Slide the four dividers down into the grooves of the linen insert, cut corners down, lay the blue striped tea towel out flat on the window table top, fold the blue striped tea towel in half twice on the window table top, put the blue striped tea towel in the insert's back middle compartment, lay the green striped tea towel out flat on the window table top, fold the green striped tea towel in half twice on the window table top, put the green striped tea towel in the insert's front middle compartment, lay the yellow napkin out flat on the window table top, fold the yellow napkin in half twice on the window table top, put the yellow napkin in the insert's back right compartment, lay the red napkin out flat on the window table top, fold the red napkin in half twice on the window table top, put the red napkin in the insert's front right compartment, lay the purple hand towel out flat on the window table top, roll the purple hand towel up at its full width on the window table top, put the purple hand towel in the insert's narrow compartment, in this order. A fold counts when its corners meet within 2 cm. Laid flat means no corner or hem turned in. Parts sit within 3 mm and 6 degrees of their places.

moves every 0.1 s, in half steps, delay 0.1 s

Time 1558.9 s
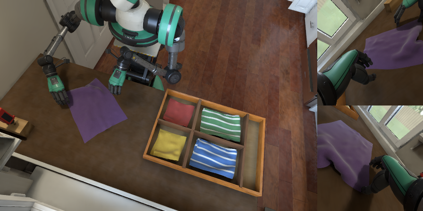C561 R389753400511597479543476413079t515500624i521594626m504594625r487595622l472596607e384714512 L463733405498600497548503588030t515476624i521431625m504430625r487430622l472428609e544736434

hold
Rt498496500
hold
R498496499
R498488501
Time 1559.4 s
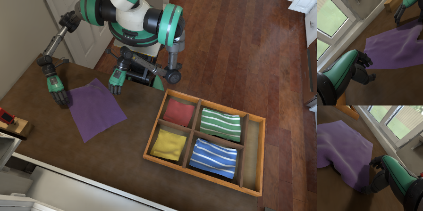C561 R388753400510597479543477413079t514500624i521594626m504594625r487595622l472596607e383714512 L463733405498600497548503588030t515476624i521431625m504430625r487430622l472428609e544736434

R498480501t499498500
R499474502t501502500
R500478500t502503500
R500488500
hold
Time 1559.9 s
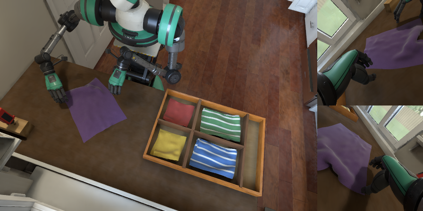C561 R388748400511597479543476413080t514499624i521594626m504594625r487595622l472596607e382713512 L463733405498600497548503588030t515476624i521431625m504430625r487430622l472428609e544736434

hold
R507492506502502501500t500504500i500498500m500497500r500498500 L498500487500496500500t500497500i500501500m500502500r500503500l500503500
R513486512504506501500t500510500i500493500m500492500r500492500l500495502 L495500474500492500500t500491500i500507500m500508500r500509500l500509500
R517480519506510502500t500513500i500489500m500488500r500489500l501492503 L491498460501490498500t500489500i500510500m500511500r500511500l500511500
R521478522508512502500t500513500i500489500m500488500r500489500l501491502 L486498453501488498500t500495500i500510500m500507500r500506500l500505500
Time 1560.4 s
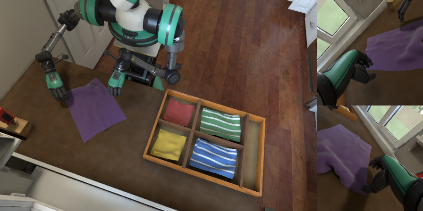C561 R390746402510598480541478412068t515506624i521589626m504589625r487589622l472593608e382712514 L462733401499600497545503589020t515470624i521435625m504436625r487437622l472434609e543735433

R524476526509512505500t500512500i500489500m500488500r500488500l500489501 L484500446502486501500t500496500i500504500m500505500r500504500l500504500
R526474526509512505500t500510500i500488500m500488500r500488500l500490500 L485500444502484501500t500498499i500499500m500501500
R525474528510512503500t500509500i500488500m500488500r500488500l500490499 L485498442500486500500t501490497i500503499m500503499r500501500
R523474527508512502500t500508500i500487500m500488500r500487500l500490500 L485498444500486500500t500498500i500501500m500501500
R524474526508512502500t500509500i500487500m500488500r500487500l500489500 L487500444500486500500t501493498i500504499m500502499
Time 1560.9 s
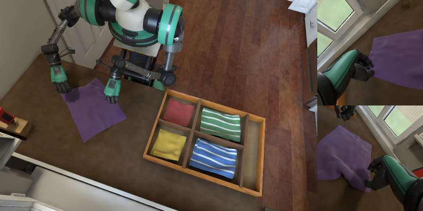C561 R395740409505599487531486406031t515523624i521570626m504569625r487570622l473575609e383709519 L458733387500600499533501594003t515461623i521442625m504443625r487442622l472440609e535734429

R524476526510512503500t500509500i500493500m500494500r500494500l500488500 L486498446500486500500t501488496i499507498m500504499
R519480520508508502500t500509500i500494499m500494499r500494499l500490500 L490498456500488500500t500502501i500498501m500499501
R513486514506506502500t501504499i500495499m500497499 L492500471500492500500t500500501i500500501m501500500
Rt500499500i500498500m500498500l500498500 L496502484t500508503i500498501m500498501
R503498503t500500499l500499500 L499498496498498499500
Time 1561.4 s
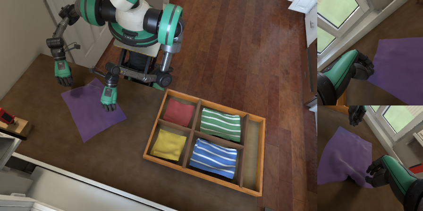C561 R400735414502600492524492403008t515534624i521557625m504558625r487558621l473560609e384708522 L455733376500600500524500597000t515458623i521444625m504444625r487442622l472440609e529731424

Rt501510497i499496498m500498499 Li500499500
Rt500501501i499500500m500499500 Lt500502500
Rt500499501i500499500 L500500500
Rt500505498i500496499m500498499 B494506500
Rt500501500i501500500m500499500 B484514499
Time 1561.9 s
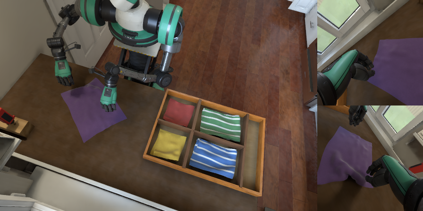C561 R400735414502600492524492403005t515536624i521556625m504557625r487558621l473560609e384708522 L455733376500600499523501597006t515464624i521443625m504443625r487442622l472440609e529731424

R505496504499500502500t499499501i500503501m500501501 B473523499
Rm500502501 L510494507499500502500 B468528499
B467529498
R501500498 B473524498
B482516499
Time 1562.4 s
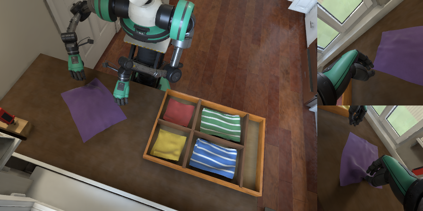C561 R417734425501600492523492403006t515537624i521557626m504557625r487558621l473560609e398708531 L472733386500600499524501597006t515464624i521443625m504443625r487442622l472440609e543731433

L493502496
hold
hold
hold
hold
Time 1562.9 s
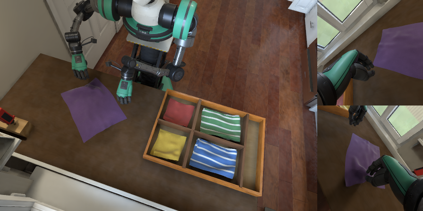C561 R419735426502600492523492403006t515536624i521557626m504558625r487558621l473560609e403708534 L474733388501600499524500597006t515464624i521443625m504443625r487442622l472440609e548731436

hold
hold
hold
R504506501502500501500 L497506489
R507510504504502501500 L494512477e505492481
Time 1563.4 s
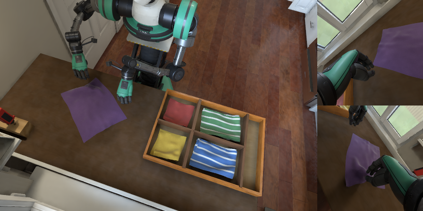C561 R419735427502600492523492403006t515536624i521557626m504558625r487558621l473560609e404708534 L474733388500600499524501597006t515464624i521443625m504443625r487442622l472440609e548731436

R511518505504502501500 L489520464e515482461
R512522503506502502500 L488526453502500501500e521474450
R513526504506502502500 L488528447e521468448
R513526506506502502500 L490530447e519466449
R515530506506502502500 L490534454e515472461
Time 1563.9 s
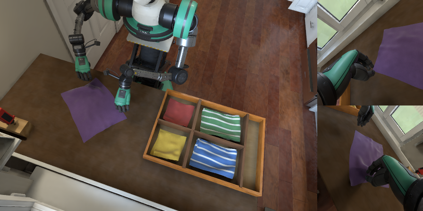C561 R422741428500600497521497402006t515536624i521557626m504558625r487558621l473560609e403708534 L472739377501600500524500597006t515464624i521443625m504443625r487442622l472440609e551726426

R515536506506502502500 L493542460e508486479
R511546505 L496550476e506500500
R507554506 L500554492500500500500e509510511
R503546505 L502546501e509510511
R501532502 L502532501
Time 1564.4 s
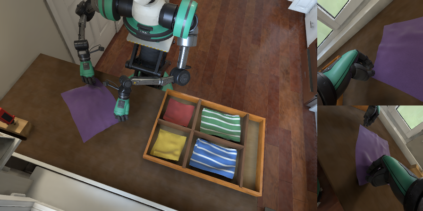C561 R425752430500600500520500402006t515537624i521557626m504558625r487558621l473560609e405710535 L470751370501600501524499597006t515464624i521443625m504443625r487442622l472440609e554723422

R500516500500500500500 L502516499
hold
hold
L499498502
hold
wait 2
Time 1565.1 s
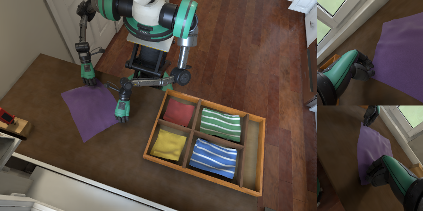C561 R425755430500600500520500402006t515537624i521557626m504558625r487558621l473560609e407710536 L471754370501600501524499597006t515464624i521443625m504443625r487442622l472440609e555724423

hold
L499498502
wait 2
L500500500
hold
R500502500 L500502500
L500504500
R500504500 L500504500
L500502500
R501504502 L500504500
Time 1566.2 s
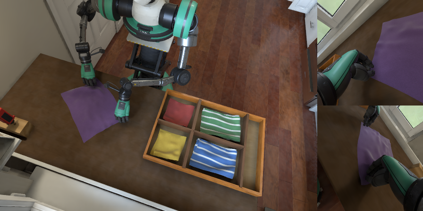C561 R425755430500600500520500402006t515537624i521557626m504557625r487558621l473560609e407711536 L470755370501600500524499597006t515464624i521443625m504443625r487442622l472440609e555724423

R504504501 L501504498
R508504500500502500500 L503504497500502500500
R515504498500506500500 L504504493500504500500m500499500
R521504498502508501500t501500500i501501500 L507504490500506500500t499499500
R528504496502508501500 L508504486500508500500i501499501
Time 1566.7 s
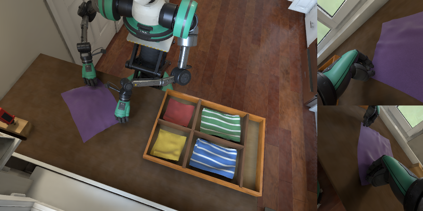C561 R427756429500600500518500402005t514537624i521556625m504557625r487558621l473560609e408712536 L471755369500600500526500597006t516464624i521443625m504443625r487442622l472440609e555724423

R533504495501510498500 L511504482500510500500
R535504495501512498500i500502500 L512504480500510500500
R535504495500512500500t501499500 L511504482500510500500
R537504494500510500500t502499501 L511504482500512500500
R537504494500510500500i500501501 L512504480500512500500
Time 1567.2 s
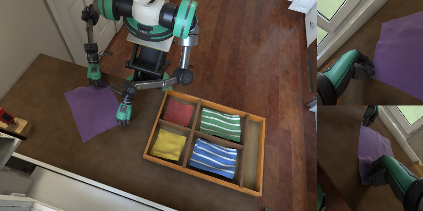C561 R436756428500600500508500400006t514537624i521558625m504557625r487558621l473560609e413718533 L473755365500600500535500594005t515463624i522444625m504442625r487442622l472440609e559723421

R535504493502512501500t502499501i500500501 L510504478500510500500i500497501
R536504491500512500500i500499500 L510504480500510500500
R536504489500510500500 L510504480501512498500i499497500
R534504489501510498500t502499500 L510504478501512498500
R534504489501512498500 L508504479500510500500
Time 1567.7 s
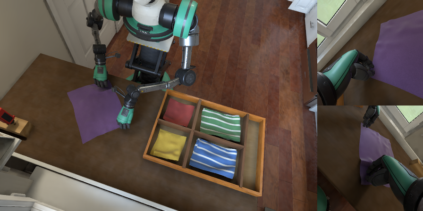C561 R445755426500600500498500400006t515536625i521557625m504557625r487558621l473560609e420725529 L475755360501600500545500589006t515463624i521443625m504442625r487442622l472440609e562721419

R534504489500512500500 L508504479500510500500t500501500i500498501
R534502489500512500500 L508504479500512500500
R534504489500512500500t502499500 L507504477500512500500
R534504489500512500500 L506504479500510500500
R534504489500510500500 L506504479500510500500
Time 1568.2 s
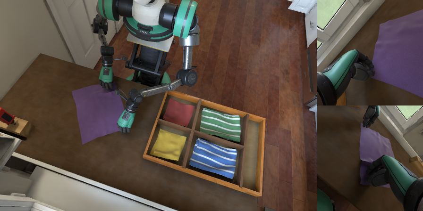C561 R453756423500600500487500401006t516536624i521557625m504557625r487558621l473560609e428731524 L476755355500600500553500585006t515464624i521443625m504442625r487442622l472440609e563719417

R534502489500510500500 L506504479500512500500
R534504489500512500500 L506504479500512500500
R527504491500510500500 L505504483500508500500
Li501497500
R504504499t500499501
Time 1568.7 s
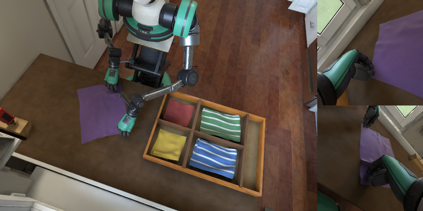C561 R460756421500600500480500402006t516536624i521557625m504557625r487558621l473560609e434734520 L477755351500600500560500580006t515464624i521443625m504442625r487442622l472440609e564718416

Lt499500499i501498501
hold
Li500499501
R500504500 Lt500500501
R507504498500502500500 L501504496502502499500
R519504493500506500500 L503504488502508499500i500499500
R530504490500510500500t501499500 L503504482501510498500
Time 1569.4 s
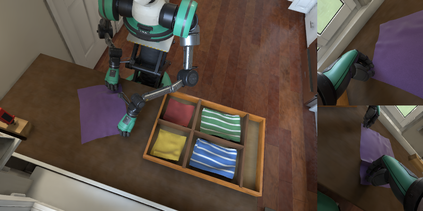C561 R461755421500600500479500402006t515536625i521557625m504557625r487558621l473560609e435735519 L477755351500600500560500580007t514464624i521442626m504442625r487442622l472440609e564717415

R534504489502512501500 L504504478500510500500
R534504489502512501500 L504504480500512500500
R534502489500512500500 L503504482500512500500
R534502489500512500500 L503504482500512500500
R534504489500510500500 L503504482500512500500t500500499i499499500
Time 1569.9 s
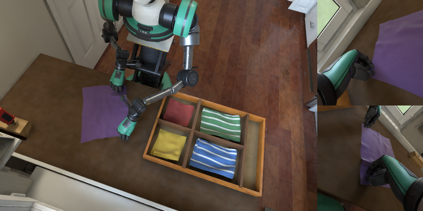C561 R469755418500600501470500405006t515536624i521557625m504557625r487558621l473560609e444737514 L478755347500600500568500574006t515464625i521442625m504442625r487442622l472440609e563715413

R532504488500510500500 L503504482500512500500
R532504488500512500500 L501504482500510500500
R534504489500512500500 L499504481500510500500i500499501
R534504489500512500500 L499502483500512500500t500498500i501500500r500505500l500504500
R534504489500512500500 L501504484500512500500t501494498i500502499m500501499l500505500
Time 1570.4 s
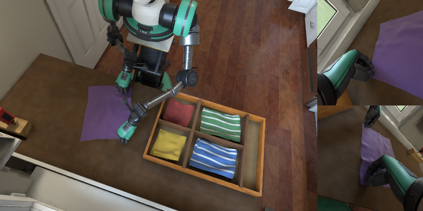C561 R478755415500600500459500409006t515536624i521557625m504557625r487558621l473560609e454739508 L478755342500600500576500566005t515464624i521444625m504443625r487442622l472441609e561712411

R534504489500512500500t502499500 L499504483500512500500t501490497i500503499m500503499
R534504489500512500500 L499502483500512500500t501493498m500502500
R533502486500512500500 L499502483500512500500t500496499m500501500
R533504486500512500500i499501501 L497502482500512500500t499506502i500496501m500497501r500495500l500495500
R532504484500512500500 L497504482500512500500i500495501
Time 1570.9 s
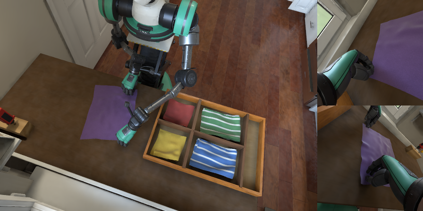C561 R485756412500600500450500413006t516536624i521557625m504557625r487558621l473560609e461739504 L477755338500600500582500558000t516457622i521446624m504445624r487447622l472445609e559710409

R532504484500512500500 L495504482500512500500i500495502m500497502
R530504482502512501500 L495504482500512500500i500495502m500497502
R528504481502512499500t499500500i501502500 L493504481500512500500t500502501
R527504479501514498500 L493504481500514500500
R501500498500500500500 L500502500500500500500i501497501
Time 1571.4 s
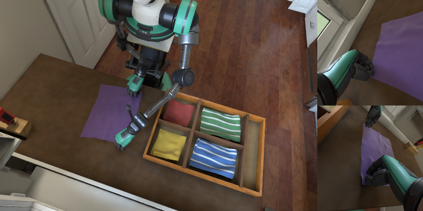C561 R492755409499600500443500418006t516536624i520556625m504557625r487558621l473560609e468738499 L476755335500600500587500550005t515463624i521443625m504443625r487442622l473440609e554707407

Rt499501500
hold
R501500498
hold
Rt499500501
L500502500
R501498498t499500500 L500500500i500499501m500499500
R497492497498498499500t498499500e490502493 L500494500
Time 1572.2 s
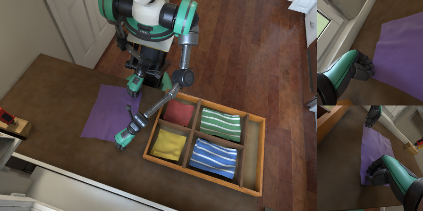C561 R492755409499600500443500418006t516537625i521558625m504557625r487558621l473560609e468738499 L476755335500600500587500550007t515464625i521442626m504442626r487442622l472440609e554707407

R495484496499494498500i500499500e477502485 L500486500
R490478497500490500500t500499500e463504477 L498478499500498500500i499501499m500501500
R487472496500490500500e456502473 L499472502498496499500i500502499
R479474494498488499500e453502474 L506474508498494499500
R471476492499486498500e463500485 L511474513500490500500
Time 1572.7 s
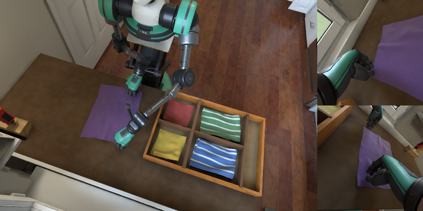C561 R490751408499600500447499415006t514536625i521557625m504557625r487558621l473560609e461738495 L476751335500600500586500551007t515464625i521442626m504442626r487442622l472440609e555706406

R463482490500486500500 L514480516502486501500
R462484489500488500500 L513482518500484500500
R459486490500488500500 L515484519500484500500
R459486490500488500500 L515484519500484500500
R459486490500488500500e467498493 L516486517500484500500
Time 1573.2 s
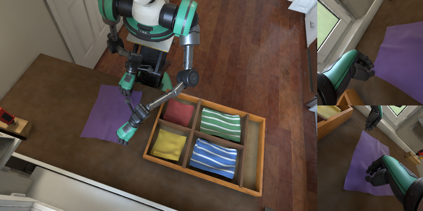C561 R480746405500600499459499409006t515536625i521557625m504557625r487558621l473560609e452738493 L480745339500600499578500562006t515464625i521443626m504442626r487442622l472440609e563709408

R460486489500488500500e452494486 L515486519500486500500
R459484490500488500500e440490483 L515484519500486500500
R461484491500490500500e444488486 L515484521500484500500
R462490489500492500500e459492490 L516490525502484499500
R462494487500494500500e472494496 L517492530502484499500
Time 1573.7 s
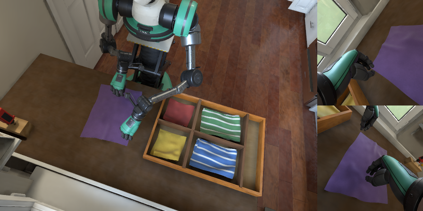C561 R471743403500600499467499405006t515536625i521557625m504557625r487558621l473560609e441737490 L483741343500600499570501571006t515464625i521443626m504442626r487442622l472440609e568711410

R461494485500496500500 L515494533500484500500
R461494483500496500500 L515494533500484500500
R459496484500496500500 L515496535501484498500
R458496486500496500500 L514496533501482498500
R458494486500496500500 L515496533500482500500
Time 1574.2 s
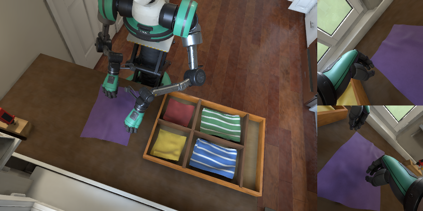C561 R461741399500600500472500404006t515536625i521557625m504557625r487558621l473560609e435735489 L488740352500600499559501581006t515464625i521443626m504442626r487442622l472440609e573714414

R461494485500496500500 L515494533500484500500
R461496485500496500500 L515494533502484501500
R462498487498496499500 L514496531502484501500
R465498490 L513496527501486498500
R473498492500498500500 L510496522501490498500
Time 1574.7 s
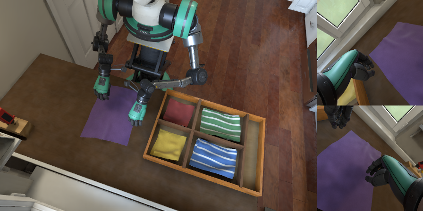C561 R450740395500600500475500403006t515536625i521557625m504557625r487558621l473560609e430734488 L491739360499600499546501589006t515464625i521443626m504442626r487442622l472440609e577717417

R481498493 L508498517501494498500
R489498495 L506500510500496500500
R494498498 L503500505
hold
hold
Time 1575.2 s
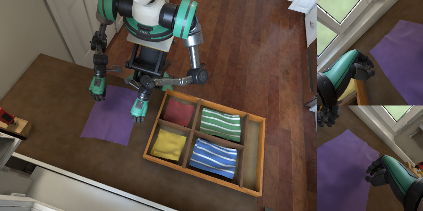C561 R446740393500600500476500403006t515536625i521557625m504557625r487558621l473560609e428733488 L493738364500600499540501592006t515464625i521443626m504442626r487442622l472440609e578718419

hold
B498499500
B490494500
B479486500
B467479500
B459475499
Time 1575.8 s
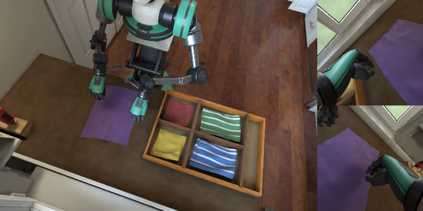C561 R445741397500600500476500403006t515536625i521557625m504557625r487558621l473560609e427733493 L493739367500600500540500592006t515464625i521443626m504442626r487442622l472440609e577718424

B456473499
B459474499
B466478500
B476485500
B488493500
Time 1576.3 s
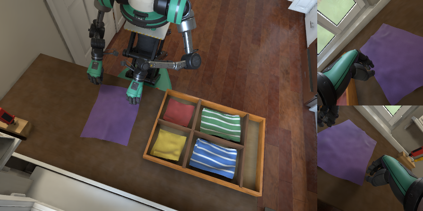C561 R438740422500600499476499403006t515536625i521557625m504557625r487558621l473560609e421733516 L486738392500600499541501591006t515464625i521443626m504442626r487442622l472440609e571717447

hold
hold
hold
hold
hold
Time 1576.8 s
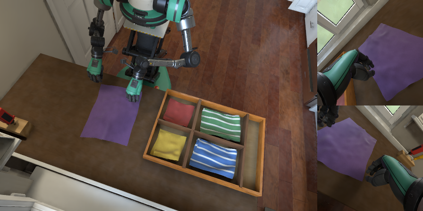C561 R438740425500600500476500403006t515536625i521557625m504557625r487558621l473560609e421733520 L486739395500600500541500591006t515464625i521443626m504442626r487442622l472440609e570718450

hold
hold
hold
hold
hold
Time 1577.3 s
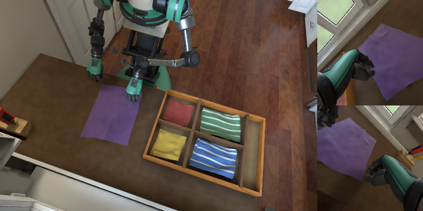C561 R438740425500600500476500403006t515536625i521557625m504557625r487558621l473560609e421733520 L485738395500600499541501591006t515464625i521443626m504442626r487442622l472440609e570717450

R502504494500502500500 L504504509500498500500
R504510487500504500500 L508512517500494500500
R506518479500506500500 L513522529500492500500
R505522474499508502500 L515526535500490500500
R503528474499508502500 L514532537500492500500
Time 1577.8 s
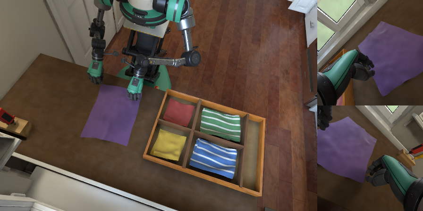C561 R439743421500600500472500404006t515536625i521557625m504557625r487558621l473560609e423733517 L488742400500600499536501593006t515464625i521443626m504442626r487442622l472440609e573720454

R505532476500506500500 L514536533500492500500
R505540481500504500500 L510544524
R502544484 L508546517
R503540490500502500500 L506540510502500499500
R504528495 L502528507
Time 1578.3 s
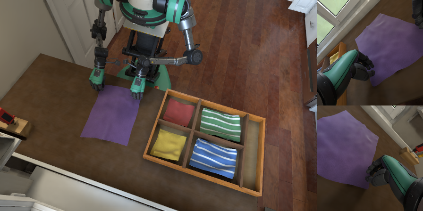C561 R439753416500600500469500405006t515536625i521557625m504557625r487558621l473560609e425734517 L490753406500600500532500595006t515464625i521443626m504442626r487442622l472440609e577723460

R502514499 L501514502
R500504500
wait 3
R500502500 L499500502
L499502502
R500504500 L500504500
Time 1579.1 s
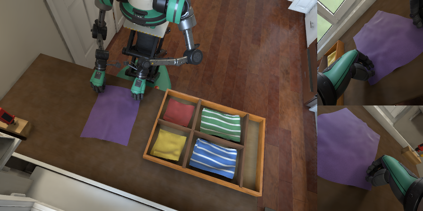C561 R440755416500600500469500405006t515536625i521557625m504557625r487558621l473560609e425734517 L490755407500600500532500595006t515464625i521443626m504442626r487442622l472440609e577723460

Rt501501500 L500504500
L500506500
R501504502 L501504502i499500500
R502504507 L503504505
R503504511t501500499 L504504509
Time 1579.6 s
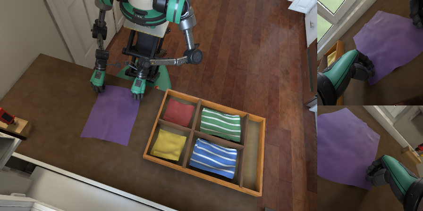C561 R440755417500600500468500405005t515537624i521557625m504557625r487558621l473560609e425734518 L490755407500600500532500595006t515464625i521443626m504443625r487442622l472440609e577723461

R504504516 L504504514m500500499
R506504523500502500500 L506504516
R507504525t500499501 L505504518500502500500i500499500
R507504527 L507504521m500500501
R507504527502502501500 L506504523i501500500
